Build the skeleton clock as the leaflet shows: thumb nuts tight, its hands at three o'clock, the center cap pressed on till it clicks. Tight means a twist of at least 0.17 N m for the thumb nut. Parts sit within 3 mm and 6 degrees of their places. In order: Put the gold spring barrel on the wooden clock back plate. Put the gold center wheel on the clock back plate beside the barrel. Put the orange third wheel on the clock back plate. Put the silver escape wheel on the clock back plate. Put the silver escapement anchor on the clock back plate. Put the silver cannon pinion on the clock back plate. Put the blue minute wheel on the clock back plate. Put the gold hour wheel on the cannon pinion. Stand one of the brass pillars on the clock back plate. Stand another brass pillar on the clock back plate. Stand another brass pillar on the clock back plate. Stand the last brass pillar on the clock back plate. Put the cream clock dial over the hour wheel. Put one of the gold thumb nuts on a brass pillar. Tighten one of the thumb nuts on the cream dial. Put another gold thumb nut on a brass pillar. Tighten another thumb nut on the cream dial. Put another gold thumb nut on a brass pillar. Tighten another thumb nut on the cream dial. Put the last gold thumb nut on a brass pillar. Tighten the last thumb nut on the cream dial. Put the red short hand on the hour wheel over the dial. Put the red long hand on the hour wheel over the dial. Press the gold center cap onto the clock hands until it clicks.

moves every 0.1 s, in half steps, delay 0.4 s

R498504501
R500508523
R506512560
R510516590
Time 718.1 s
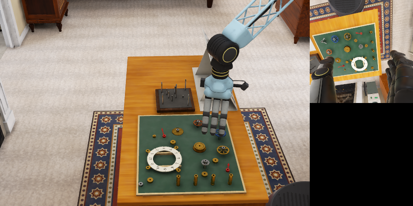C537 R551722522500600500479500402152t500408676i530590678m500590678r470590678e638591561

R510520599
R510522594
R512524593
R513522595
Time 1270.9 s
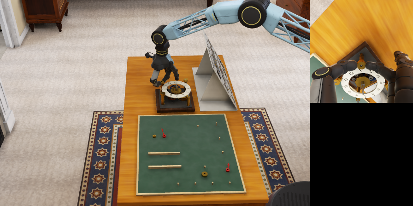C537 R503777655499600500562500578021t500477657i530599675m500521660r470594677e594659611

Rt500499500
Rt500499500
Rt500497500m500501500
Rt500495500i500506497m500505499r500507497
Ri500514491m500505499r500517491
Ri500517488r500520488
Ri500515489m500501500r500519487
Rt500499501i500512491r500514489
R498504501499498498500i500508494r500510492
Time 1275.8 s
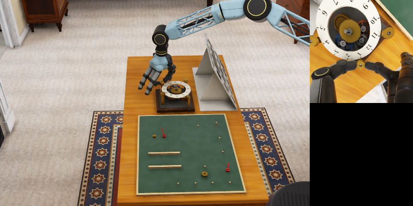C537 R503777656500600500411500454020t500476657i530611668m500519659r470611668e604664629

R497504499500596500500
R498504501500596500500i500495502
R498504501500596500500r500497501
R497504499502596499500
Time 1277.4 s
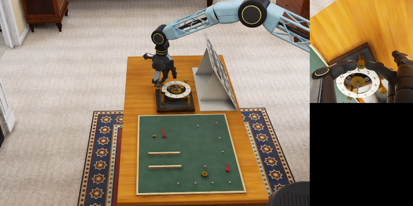C537 R503777655500600500558500581019t500477657i530595676m500519660r470595676e594659611

Rt500499500m500499500
Rm500501500
Rt500499500
Rt500499500
R496504500t500498500m500500499
Rt500495500i500502499m500504499r500502499
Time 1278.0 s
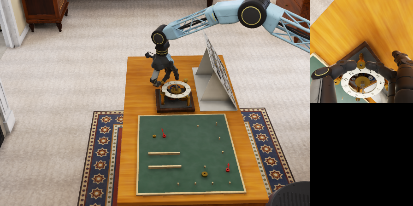C537 R503777655500600500562500579023t500475657i530595676m500522660r470595676e594659611

Ri500515492m500506500r500515492
Ri500517491m500506500r500517491
Ri500516490m500503501r500516490
Rt500499501i500515489m500501500r500515489
Ri500513490m500499500r500513490
hold
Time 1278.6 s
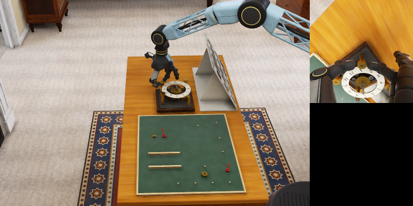C537 R503777655500600500562500579032t500471657i530607670m500527660r470607670e594659611

Rr500505496
R498504501500480500500i500502498
R498504501500444500500
R497504502500416500500
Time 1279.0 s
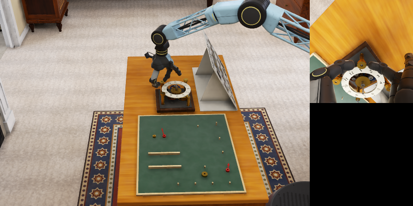C537 R503777655500600500562500579034t500470658i530623658m500527660r470623658e594659611

R496504500500404500500
R496504500500404500500e522484529
R498504501500404500500e524484532
R498504501500404500500e523484531
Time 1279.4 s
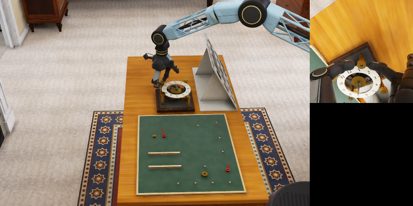C537 R503777655500600500533500594034t500470658i530624657m500527660r470625657e595659613

R497504499499404498500
R495504499499404498500
R497504502500404500500
R498506501498404501500
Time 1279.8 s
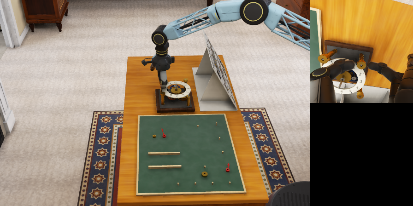C537 R503777655500600500459500591034t500470658i530625657m500527660r470625657e598660618

R498504501498406501500
R496504500500406500500
R496504500500404500500
R498504501499404498500
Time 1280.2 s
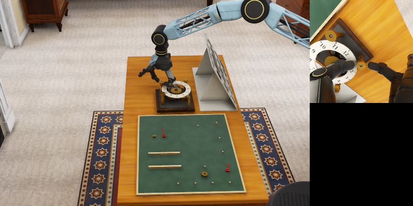C537 R503777655500600500411500546034t500470658i530625657m500527660r470625657e600661623

R498504504499404498500e523496531
R495504503500404500500
R496504500500404500500
R497504499500412500500
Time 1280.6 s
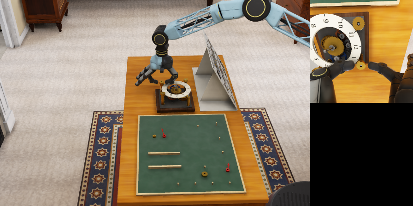C537 R503777655500600499402500480034t500470658i530625657m500527660r470625657e602663627

R498504501500446500500
R497504502500480500500
R496504500
Rt500502500m500498500
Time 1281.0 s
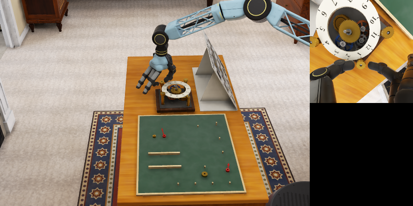C537 R503777655500600500428500430034t500470658i530625657m500527660r470625657e604666631

Rt500505500m500495500
Rm500495500
Rt500504500m500495500
Rt500503500m500495500
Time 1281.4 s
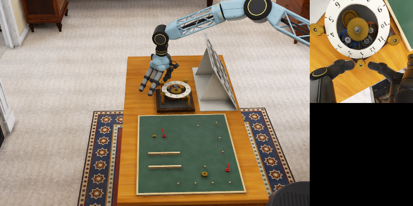C537 R503777656500600500435500424032t500471658i530625657m500526660r470625657e605666632

Rt500498500m500495500
Rt500499499m500499499
Rt500501498i500497503m500496497r500497503
Rt500505498i500494505m500493496r500493506
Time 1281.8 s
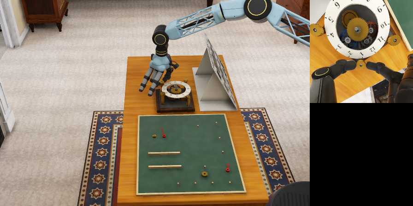C537 R503777655500600500435500424023t500474658i530625657m500520661r470625657e605666632

Rt500505498i500493506m500491496r500493506
R497504502500508500500t500506498i500492506m500491496r500492506
R498504501500540500500i500492506m500491496r500492506
R498504501500574500500i500492506r500492506
R498502501500594500500i500492505r500492505e503470489
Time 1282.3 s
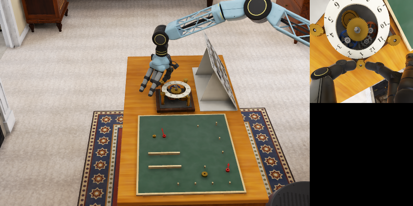C537 R503778655500600500435500424020t500475657i530620661m500519659r470619662e605666632

R498502501500598500500i500492505r500492505
R498504501500598500500i500492505r500492505
R497504499500596500500i500492505m500490496r500492504
R497504499500596500500i500492504r500494503
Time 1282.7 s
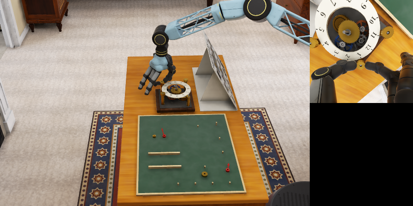C537 R503778655500600500409500458020t500476657i530610668m500519659r470610669e603664629

R498504501500596500500
R497504499500596500500i500495502r500495502
R497504499500596500500
R497504499500596500500e499472482
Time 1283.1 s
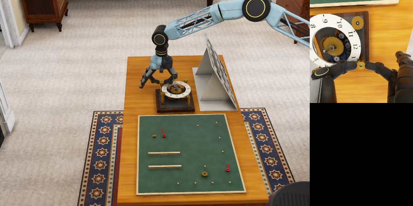C537 R503778655500600500405500532020t500476657i530599674m500519659r470600674e601662625

R497504499500596500500e500472484
R497504499500596500500
R496504498500596500500
R496504498500596500500
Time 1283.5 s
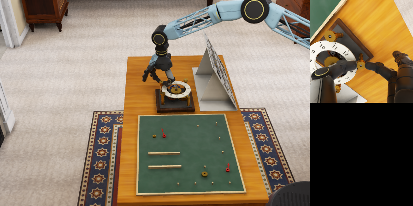C537 R503778655500600500446500584020t500476657i530596676m500519660r470595676e599661620

R496504498500596500500
R496504498502596499500
R496504498502596499500
R496504498500570500500
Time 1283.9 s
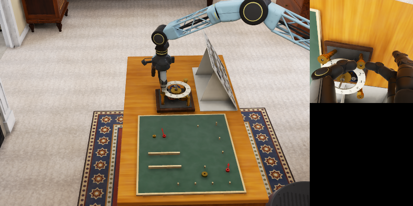C537 R503778655500600500502500600020t500476657i530596676m500519660r470595676e597660616

R495504499500534500500
R495504499
hold
hold
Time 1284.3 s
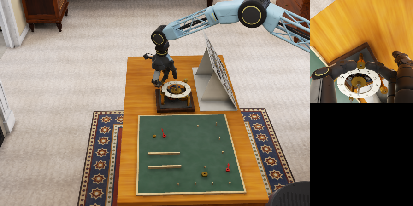C537 R503778655500600500562500579019t500477657i530596676m500519660r470595676e594659611

Rt500503499m500493497
Rt500501500m500498500
Rt500499500m500501500
hold
Rt500498500
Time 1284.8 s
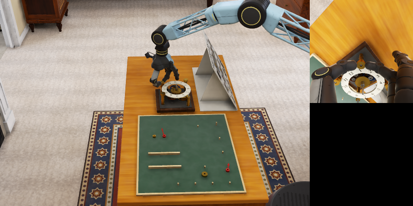C537 R503778655500600500563500578021t500476657i530596676m500521660r470595676e594659610

Rm500500499
Rt500496500m500503500
Rt500495500i500512494m500506499r500512494
Rt500496501i500517491m500506500r500517491
Rt500498501i500516490m500503500r500517490
R497502502500488500500i500516489r500516489
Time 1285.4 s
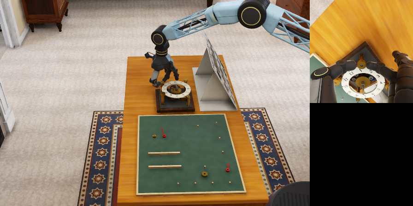C537 R503778655500600500562500578027t500474657i530596676m500524660r470595676e594659610

R497502502500454500500i500513490m500499500r500513490
R497504502500422500500r500509492e520480525
R498504501499406498500i500503497r500505496e523482531
R498504501499404498500i500504496e522484529
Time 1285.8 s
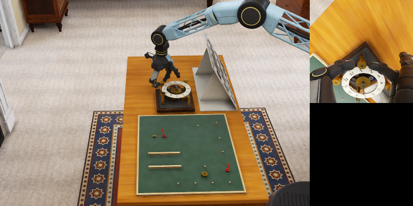C537 R503778654500600500560500580034t500471658i530615665m500528660r470615665e594659610

R497504499500404500500r500501499
R497506499498404501500
R497504502498404501500r500501499
R498504504500404500500r500503497
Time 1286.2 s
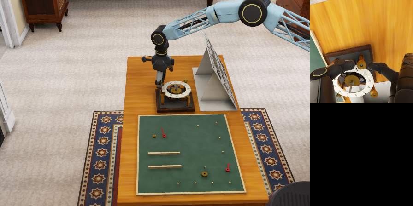C537 R503777655500600500505500600033t500471658i530621661m500527660r470625657e596660615

R497504502500404500500
R497504499500404500500r500504496
R497504499499404498500
R498504501499404498500e523490531
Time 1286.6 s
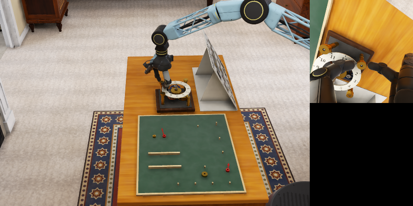C537 R503777655500600500442500581033t500471658i530621660m500527660r470622660e599660620

R497504499500404500500e524492532
R497504502500406500500
R497504499500406500500
R494502501500404500500
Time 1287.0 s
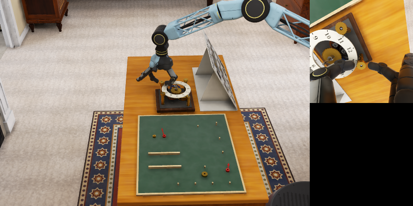C537 R503778655500600500404500527033t500471658i530621660m500527660r470622660e601662625

R497504502500404500500
R497506502499406498500
R498504501499434498500
hold
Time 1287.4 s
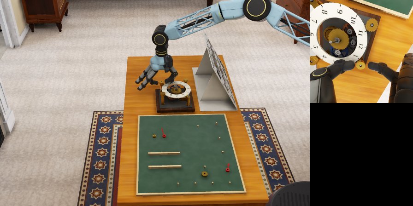C537 R503777655500600500412500453033t500471658i530621660m500527660r470622660e603664629

hold
R496504500500500500500t500501500i500504497r500503497
Rt500505500m500496500
hold
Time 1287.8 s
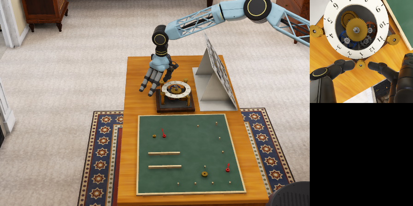C537 R503777655501600500435500424033t500471658i530621660m500527660r470622660e605666632

Rt500504500m500495500
Rt500503500m500495500
Rt500498500
Rm500495501
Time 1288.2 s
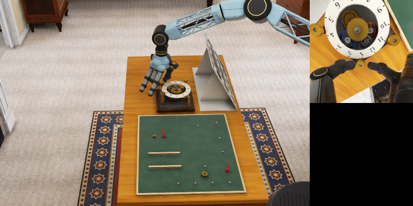C537 R503777655501600500435500424027t500474658i530624658m500525660r470621660e605666632

Rt500500499m500499499
Rt500503499i500496503m500496498r500502498
Rt500506498i500493506m500493496r500498502
R498504501500504500500t500506497i500493506m500492496r500494505
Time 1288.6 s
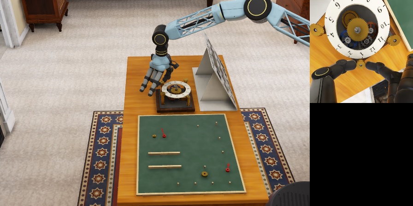C537 R503777655501600500435500424023t500474658i530625657m500520660r470621660e605666632

R497504502500530500500t500507497i500492506m500491496r500492506
R497504502500566500500t500506498i500492506r500492506
R497504502500590500500i500492506r500494504e504470491
R498502501500596500500i500492505r500495503e504468491
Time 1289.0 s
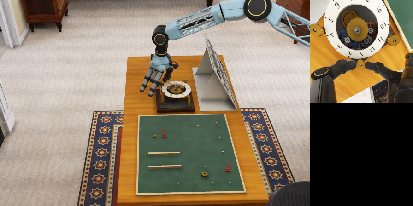C537 R503777655501600500434500425020t500476657i530618663m500519659r470617664e605666632

R498504501500596500500i500492505r500496503
R498504501500598500500i500492505r500495503
R498504501500598500500i500492504
R498504501500596500500r500499500
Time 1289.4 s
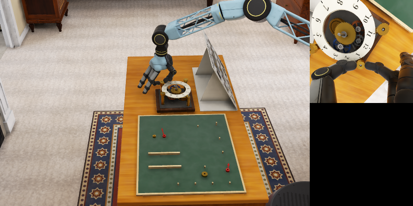C537 R503777655500600499403500477019t500476657i530608670m500519659r470608670e603664629

R498504501500596500500r500498501
R498504501500596500500i500496502r500497502
R498504501500596500500e499474482
R498504501500596500500e499474482
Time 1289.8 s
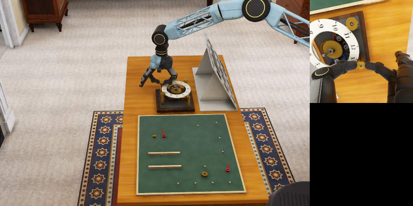C537 R503777655500600500410500543019t500476657i530599675m500519660r470604672e601662624

R497504499500596500500e497472479
R497504499502596499500i500499500r500501499e494472475
R497504499502596499500
R497504499500596500500
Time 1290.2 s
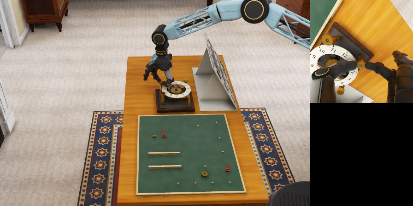C537 R503777655500600499456500590019t500476657i530595676m500519660r470601674e599661620

R497504499500596500500r500498501
R497504499500596500500
R497504499502580499500
R497504499502544499500
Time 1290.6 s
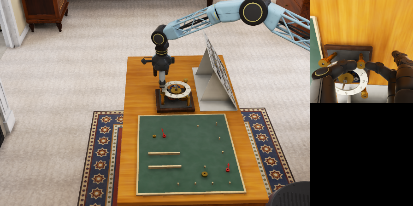C537 R503777655500600500513500599019t500477657i530594676m500519660r470602673e596660615

hold
R496504500500500500500
hold
Rt500504498m500492497r500499500
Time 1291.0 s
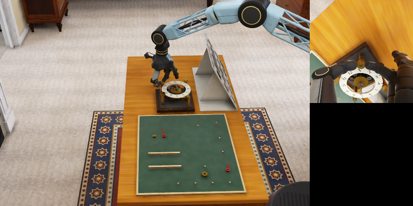C537 R503777655500600500562500579019t500477657i530594676m500519660r470600674e594659611

Rt500501499m500497499
Rt500499500m500499500r500501500
Rm500500499
Rt500499500m500500499
Rt500499500m500501500r500499500
Rt500497500m500502500
R497504499t500494500i500509496m500506500r500507496
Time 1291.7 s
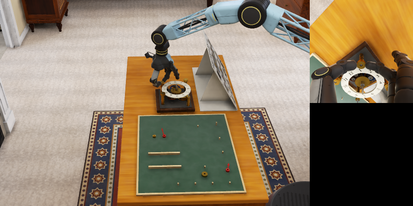C537 R503777655500600500562500579022t500476657i530594676m500521660r470601674e594659611

Rt500496501i500517491m500506500r500515491
Ri500517490m500504500r500518487
Ri500516489m500501500r500515489
Ri500514489r500510492
R497504502i500511492r500506495
Ri500507495r500503497
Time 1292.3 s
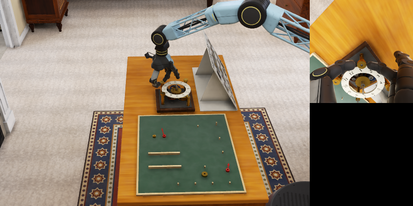C537 R503777655500600500562500579032t500471658i530606671m500527660r470610669e594659611

R497504502500496500500
R497504499500466500500r500504496
R497504499500428500500
R496504500499404498500i500500499r500505496
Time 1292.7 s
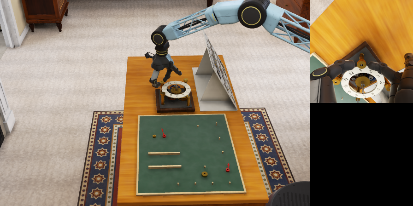C537 R503777655500600500562500579034t500471658i530623658m500528660r470621660e594659611

R497504502499400498500r500503497
R496504500500400500500i500501499r500503497e524482532
R498504501498400501500r500501499
R498504501498402501500
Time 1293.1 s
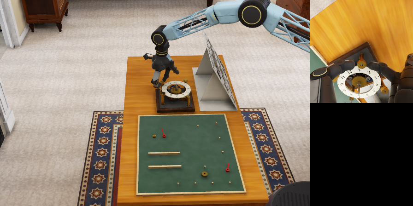C537 R503777655500600500534500594034t500471658i530624658m500528660r470622660e596659613

R497506502500404500500
R496504500500406500500
R498504501500406500500
R499504503499406498500
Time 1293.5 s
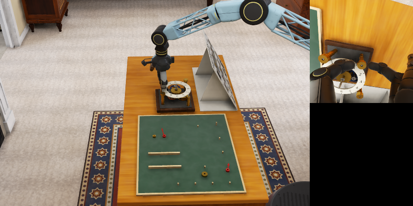C537 R503777655500600500465500594033t500471658i530625656m500528660r470625657e599660619

R498504501499406498500
R496504500500428500500
R497504502500464500500
hold
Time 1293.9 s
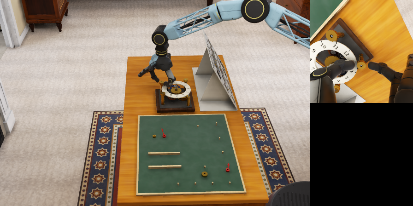C537 R503778655500600500415500552033t500471658i530625657m500528660r470625657e601661624

hold
R496504500500500500500t500504500m500496500
Rt500505500m500495500
Rm500495500
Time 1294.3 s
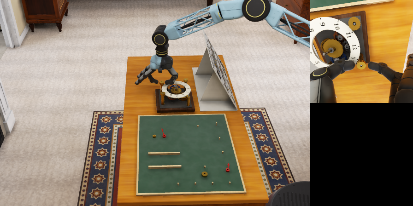C537 R503777655500600500401500513033t500471658i530625657m500528660r470625657e602662626

Rt500503500m500495500
Rt500503500m500495500
Rt500498499m500495500
Rt500500498i500499501m500497498r500499501
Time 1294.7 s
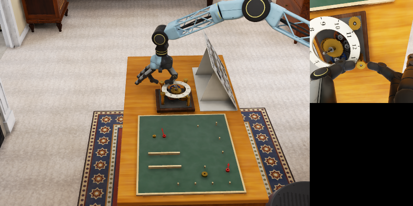C537 R503777655500600500401500513026t500474658i530625657m500524660r470625657e601662625

Rt500504497i500494505m500493496r500494505
Rt500508496i500493506m500489493r500493506
Ri500492506m500488494r500493506
R498502501500522500500t500508497i500492506m500487494r500492506
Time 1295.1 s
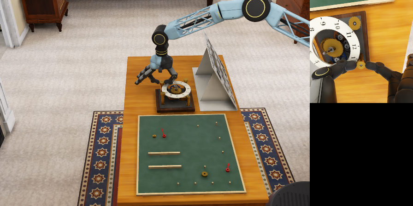C537 R503777655500600500401500513022t500474658i530625657m500520660r470625657e601662625

R498502501500554500500i500492506r500492506e507476496
R498504501500578500500i500492505r500492506e504474491
R498504501500586500500i500492505r500492505
R498504501500586500500i500492505r500492505
